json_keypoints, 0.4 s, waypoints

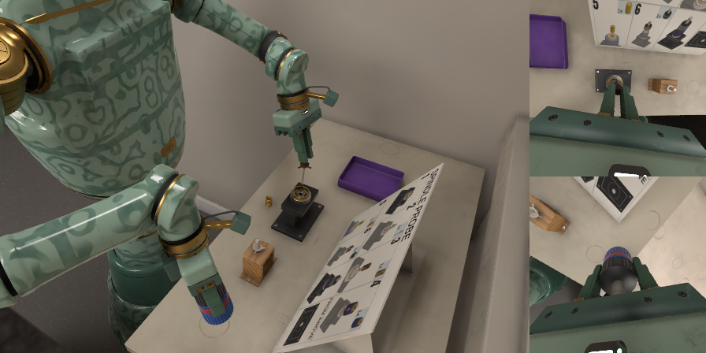R 394 -285 190, 25 -3 -97, 67 -72 20, 52. L 442 101 214, 31 -12 -94, -35 -94 1, 11. Base. Camera 587 -573 755, -25 70 -67, 94 35 1
{"right": {"points": [363.7, -281.3, 305.8, 370.2, -259.3, 182.7, 418.0, -310.6, 196.8]}, "left": {"points": [405.2, 115.4, 327.2, 436.8, 86.1, 214.2, 447.4, 114.9, 213.8]}, "base": [0.0, 0.0, 0.000]}

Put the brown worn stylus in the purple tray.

{"right": {"points": [363.6, -281.3, 306.6, 373.4, -262.8, 184.5, 414.5, -306.8, 196.6]}, "left": {"points": [476.7, 220.6, 297.1, 541.4, 200.2, 197.2, 544.7, 227.4, 197.5]}, "base": [0.1, -0.2, 0.000]}
